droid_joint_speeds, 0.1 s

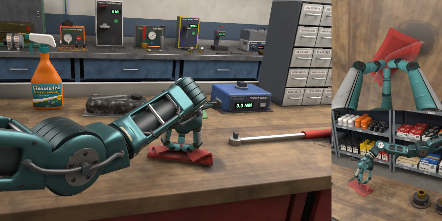R joints -32 60 45 42 -56 134, 623 451 938, 14 38 -91, -31 -86 -41, 5, tips 0 -11 149, 9 5 148, -9 5 147. Torso joints 591. Camera 370 -221 1288, 27 90 -33, 96 -27 6

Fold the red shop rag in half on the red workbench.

[0.00, 0.04, 0.09, -0.06, -0.10, 0.10, 0.84, 0.000, 0.000, 0.000, 0.000, 0.000, 0.000, 0.000, 0.000, 0.000, -0.056]
